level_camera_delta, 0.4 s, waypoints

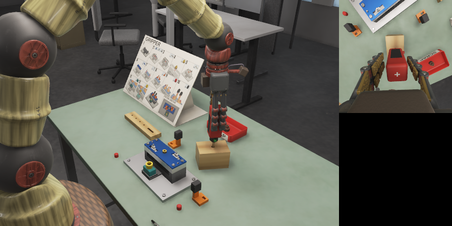R 149 553 894, 4 100 1, -10 0 99, 63. Camera 735, 0 51 86, 100 0 0

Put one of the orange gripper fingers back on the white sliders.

R500434500500501500500
